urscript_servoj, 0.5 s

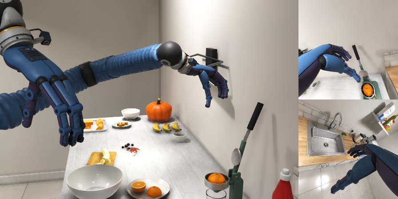R joints 124 18 -87 99 -93 92 -100, 624 111 581, 0 0 -100, 100 0 0, 116, tips 15 -27 139, 23 111 142, 6 111 142, -11 111 137. L joints 1 101 15 99 56 -77 86, 645 806 493, 39 9 -92, -34 -91 -24, 68, tips 15 0 143, 23 -83 142, 6 -84 142, -10 -87 137. Torso joints 395. Camera 1090 -230 768, -56 79 -24, 82 58 -1
servoj([2.1688, 0.3195, -1.5169, 1.7227, -1.6313, 1.6107, -1.7400]) # right
rq_move(0) # right
set_thumb([0.015, -0.027, 0.139]) # right
set_index([0.023, 0.111, 0.142]) # right
set_middle([0.006, 0.111, 0.142]) # right
set_ring([-0.011, 0.111, 0.137]) # right
servoj([0.0261, 1.7693, 0.2667, 1.7221, 0.9848, -1.3361, 1.4987]) # left
rq_move(105) # left
set_thumb([0.015, 0.000, 0.143]) # left
set_index([0.023, -0.083, 0.142]) # left
set_middle([0.006, -0.084, 0.142]) # left
set_ring([-0.010, -0.087, 0.137]) # left
set_torso([0.395])

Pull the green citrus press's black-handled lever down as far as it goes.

servoj([2.1687, 0.3204, -1.5166, 1.7233, -1.6309, 1.6107, -1.7402]) # right
servoj([-0.0677, 1.7228, 0.3073, 1.5662, 0.9372, -1.1901, 1.7882]) # left
rq_move(93) # left
set_thumb([0.015, 0.003, 0.142]) # left
set_index([0.023, -0.086, 0.142]) # left
set_middle([0.006, -0.086, 0.142]) # left
